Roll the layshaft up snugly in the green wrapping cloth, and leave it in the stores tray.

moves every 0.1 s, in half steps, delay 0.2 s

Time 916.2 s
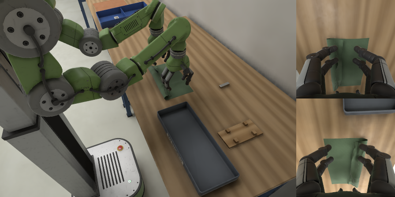C547 R519645407497600502406498466075t519454647i518545647m482545647r482455646e463593359 L502639452503600507596495529040t518528647i518472647m482472647r482528646e429604436

R519496481 L499490484520520490500
R517498482 L499490484520522490500
R517498480499502498500 L499490484522522489500
R519496479 L498492482522522489500
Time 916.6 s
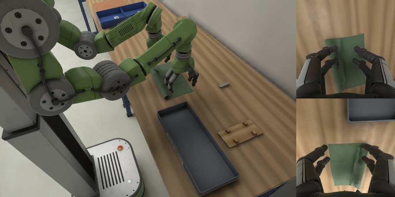C547 R524644403496600502406497466090t519447647i518553647m482553647r482447646e465592358 L502637449511597520598486514040t518528647i518472647m482472647r482528646e425605433

R519496481500502500500 L498492482522522491500
R517496482 L498492482522522491500
R517496482 L498494482522522489500
R517496482 L498496482522522489500
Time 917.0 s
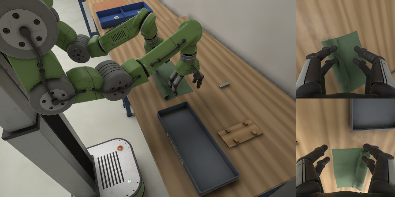C547 R528644399497600502405498467090t519447647i518553647m482553647r482447646e467592357 L502636446523592532597478495040t518528647i518472647m482472647r482528646e418608430

R514496483499502498500 L498498482520522490500
R512496484 L498498482522522489500
R509496489 L499498484522522489500
R506498494 L497498484522524489500
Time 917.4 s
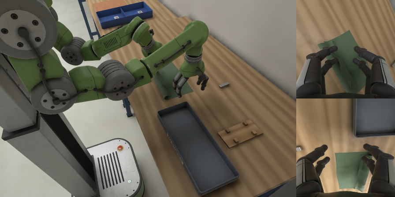C547 R532643396497600502405498468090t519447647i518553647m482553647r482447646e469591356 L502635442535584541593473475040t518528647i518472647m482472647r482528646e411610430

L497500484522524489500
L497502484520522490500
R497498499 L497502484520522490500
L497502484522522489500
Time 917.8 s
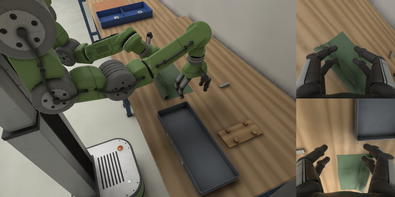C547 R534643394497600502405498469090t519447647i518553647m482553647r482447646e470591356 L502635439549574547585472456040t518528647i518472647m482472647r482528646e403611431

L496504482522522489500
L495506483522522489500
L495502483522524489500
L495504483522524489500
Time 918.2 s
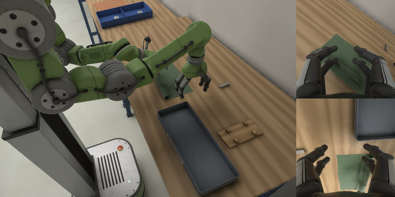C547 R533643394497600502405498469090t519447647i518553647m482553647r482447646e470591356 L502636436561562548575474439040t518528647i518472647m482472647r482528646e396612434

L496504482522522489500
L495506485522522489500
L495508485522522489500
L495508483520522490500
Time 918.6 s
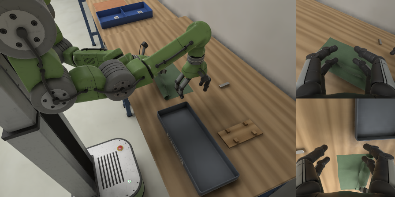C547 R533643394497600502405498469090t519447647i518553647m482553647r482447646e470591356 L501637433574550546561480424040t518528647i518472647m482472647r482528646e390612438

L495508483520522490500
L495508485520522490500
L497508484518520490500
L495508485517518493500
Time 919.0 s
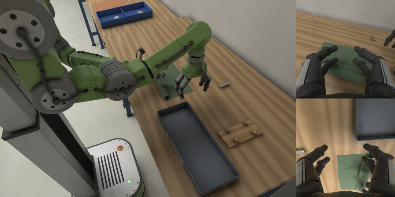C547 R533643394497600502405498469090t519447647i518553647m482553647r482447646e470591356 L500639430584537540547488413040t518528647i518472647m482472647r482528646e385612441

L496506489513514494500
L495504491509510495500
L496502495507506496500
L499502496505504496500
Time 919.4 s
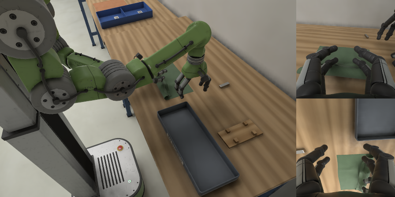C547 R533643394497600502405498469090t519447647i518553647m482553647r482447646e470591356 L500641427590528533535497406040t518528647i518472647m482472647r482528646e382612443

Re499480498 L499500498e500504500
L499498498500502500500
L497498499
hold
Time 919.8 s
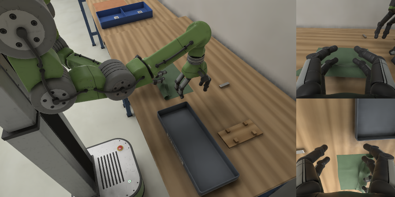C547 R534643394497600502405498469090t519447647i518553647m482553647r482447646e469588356 L500641427592525531532499405040t518528647i518472647m482472647r482528646e381612444

hold
hold
hold
L498500501
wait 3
L500502500
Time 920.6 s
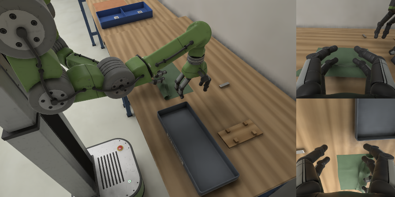C547 R533643394497600502405498469090t519447647i518553647m482553647r482447646e469588356 L500642427592525530531499405040t518528647i518472647m482472647r482528646e381612444

L500506500
L497508499
L497510499
L497510499
L497510499
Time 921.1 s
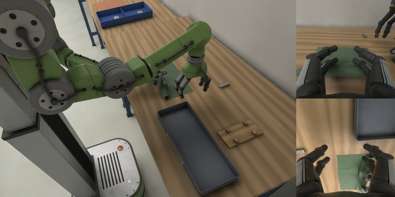C547 R533643394497600502405498469090t519447647i518553647m482553647r482447646e469588356 L500643427592525530531499405040t518528647i518472647m482472647r482528646e381612444

L497508499
L498506501
L498504501
hold
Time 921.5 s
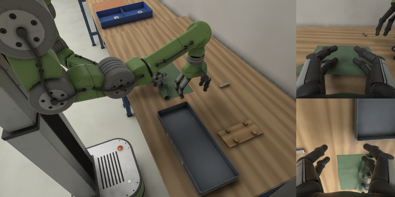C547 R533643394497600502405498469090t519447647i518553647m482553647r482447646e469588356 L500645427592525530531499405040t518528647i518472647m482472647r482528646e381612444

hold
hold
hold
hold
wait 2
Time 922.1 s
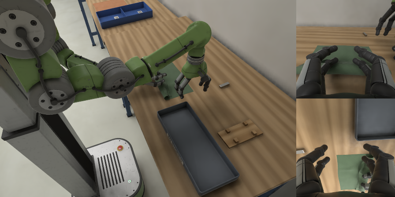C547 R533643394497600502405498469090t519447647i518553647m482553647r482447646e469588356 L500645427592525530531499405040t518528647i518472647m482472647r482528646e381612444

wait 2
Lm500499499
Lr500501500
L503504501
L507504502
L509506503m500499501
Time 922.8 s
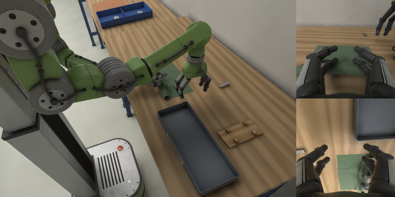C547 R533643394497600502405498469090t519447647i518553647m482553647r482447646e469588356 L500645427592525530531499405040t518528647i518472647m482472646r482528646e382612443

L510506505
L510506505
L512508505
L513508507r500500501
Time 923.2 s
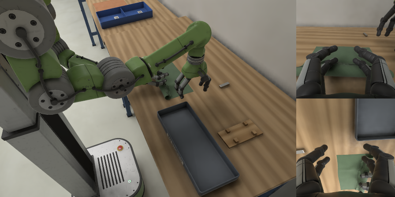C547 R533643394497600502405498469090t519447647i518553647m482553647r482447646e469588356 L503646428592525530531500405040t518528647i518472647m482472646r482528646e383613442

L513508507
L510508505m500501500
L510508505
L508508506
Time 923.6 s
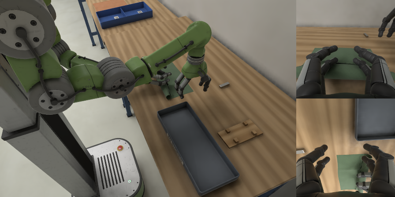C547 R533643394497600502405498469090t519447647i518553647m482553647r482447646e469588356 L506646429592525530531500405040t518528647i518472647m482471647r482529647e384614440

L510508505r500499499
L510508505
L511508507
L508506506
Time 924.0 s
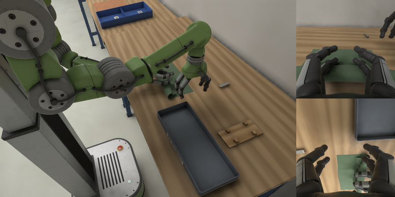C547 R533643394497600502405498469090t519447647i518553647m482553647r482447646e469588356 L509646429592525530531499405040t518528647i518472647m482472647r482528647e386614438

L508506506
L506506505
hold
hold
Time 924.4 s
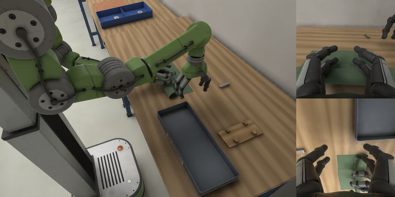C547 R533643394497600502405498469090t519447647i518553647m482553647r482447646e469588356 L512647430592525530531500405040t518528647i518472647m482472647r482528646e388615437

hold
L501504504
L508504506
L510504505
L512504505m500499500
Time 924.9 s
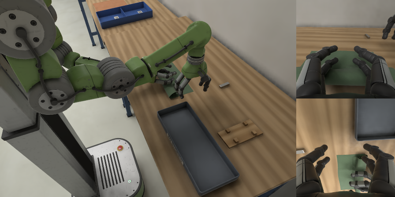C547 R533643394497600502405498469090t519447647i518553647m482553647r482447646e469588356 L512647431592525530531500405040t518528647i518472647m482472647r482528646e388615437

L512504505
L513504507
L510504505
L512504505
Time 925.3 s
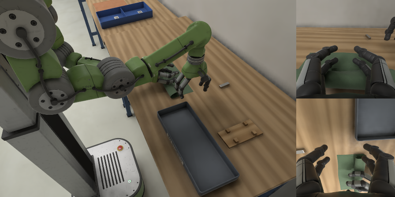C547 R533643394497600502405498469090t519447647i518553647m482553647r482447646e469588356 L515647432592525530531500405040t518528647i518472647m482472647r482528646e391615435

L513504507
L513504507
L512504505
L511504503m500501500
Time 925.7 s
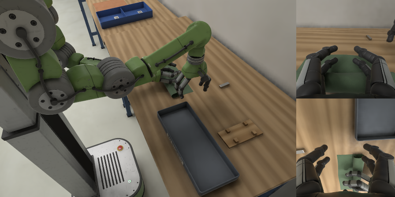C547 R533643394497600502405498469090t519447647i518553647m482553647r482447646e469588356 L518647433592525530531500405040t518528647i518472647m482471647r482528646e393616434

L511504503r500501500
L509504503
L505504503
hold
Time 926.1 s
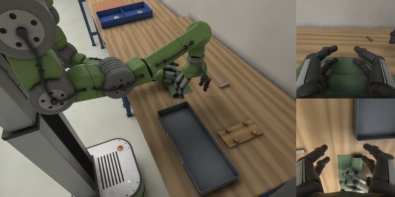C547 R533643394497600502405498469090t519447647i518553647m482553647r482447646e469588356 L521648434592525530531499405040t518528647i518472647m482471647r482528646e396616433

hold
L498502501m500501500
Lr500500501
L505502503
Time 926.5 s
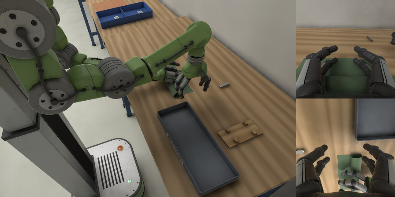C547 R533643394497600502405498469090t519447647i518553647m482553647r482447646e469588356 L522648434592526530531499405040t518528647i518472647m482472647r482528646e396616433

L512502505
L514502506r500499500
L514502506
L513502507
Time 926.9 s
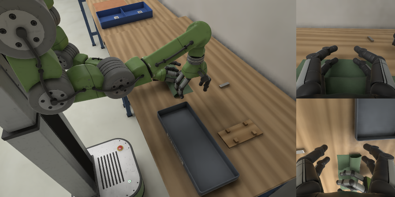C547 R533643394497600502405498469090t519447647i518553647m482553647r482447646e469588356 L524648435592525530531499405040t518528647i518472647m482472647r482529647e398616432

L513502507r500499499
L514502506
L516502505
L516502505
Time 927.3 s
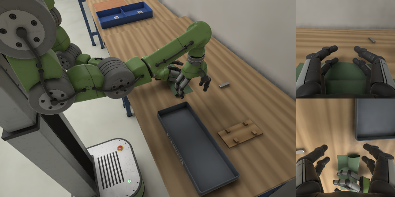C547 R533643394497600502405498469090t519447647i518553647m482553647r482447646e469588356 L527649436592525530531500405040t518528647i518472647m482473647r482528647e400616432

L514502506r500501500
L514502506
L514502506m500499500
hold
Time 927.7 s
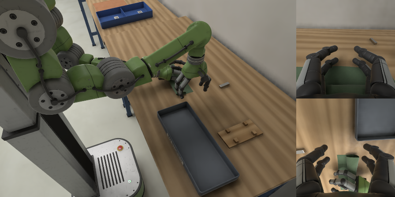C547 R533643394497600502405498469090t519447647i518553647m482553647r482447646e469588356 L531649437592526530531499405040t518528647i518472647m482473647r482528646e405616431

L503500501
hold
hold
hold
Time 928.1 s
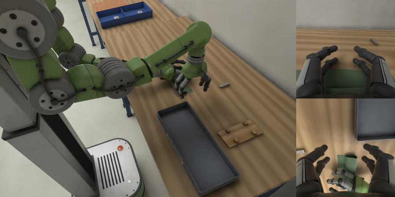C547 R533643394497600502405498469090t519447647i518553647m482553647r482447646e469588356 L533650438592526530531499405040t518528647i518472647m482472647r482528646e406616431

L496492501
L496486499
L495480497
L491478497
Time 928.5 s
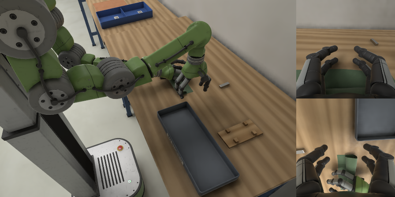C547 R533643394497600502405498469090t519447647i518553647m482553647r482447646e469588356 L533649438592526530531499405040t518528647i518472647m482472647r482528646e406616431

L482476495
L472480492
L465484488
L464488486
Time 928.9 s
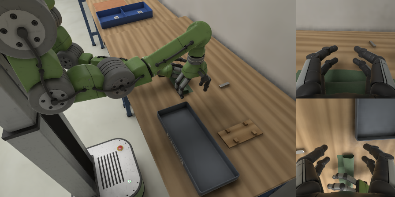C547 R534643394497600502405498469090t519447647i518553647m482553647r482447646e469588356 L530645437592525530531499405040t518528647i518472647m482472647r482528646e403616431

L465490488
L465492490
L467494489
L469494489
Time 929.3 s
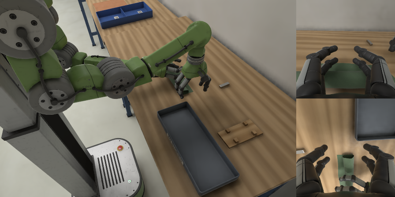C547 R533643394497600502405498469090t519447647i518553647m482553647r482447646e469588356 L523643434592525530531499405040t518528647i518472647m482472647r482528646e397615433

L474494491
L482498495
hold
hold
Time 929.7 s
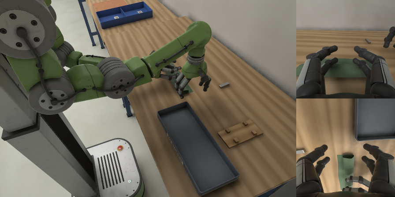C547 R533643394497600502405498469090t519447647i518553647m482553647r482447646e469588356 L517642433592525530531499405040t518528647i518472647m482472647r482528646e391614435

hold
L497504499
L499508498
L500512500
L503512501
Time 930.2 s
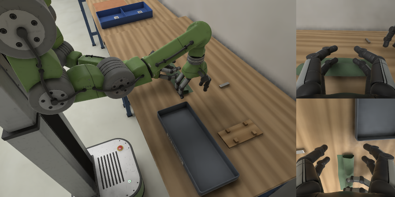C547 R534643394497600502405498469090t519447647i518553647m482553647r482447646e469588356 L517642433592525530531499405040t518528647i518472647m482472647r482528646e391614435

L502512499
L504510499
L507508502
L510508505m500501500
